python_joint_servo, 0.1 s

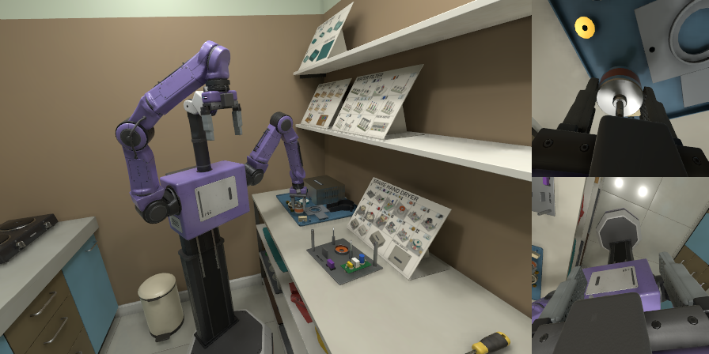R joints 169 8 51 60 60 -164 118, 351 -73 598, 0 0 -100, 0 -100 0, 94. L joints 159 22 -72 135 45 -25 16, 139 526 67, 0 0 -100, 87 49 0, 54. Torso joints 785. Base. Camera 975 -497 682, -70 65 -30, 70 71 -8
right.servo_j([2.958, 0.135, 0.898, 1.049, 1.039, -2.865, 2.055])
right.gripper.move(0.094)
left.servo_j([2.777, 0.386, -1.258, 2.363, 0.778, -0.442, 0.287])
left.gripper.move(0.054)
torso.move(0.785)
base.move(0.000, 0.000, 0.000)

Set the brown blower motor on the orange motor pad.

right.servo_j([2.956, 0.141, 0.901, 1.054, 1.031, -2.860, 2.051])
left.servo_j([2.734, 0.221, -1.147, 2.396, 0.801, -0.540, 0.428])
left.gripper.move(0.044)
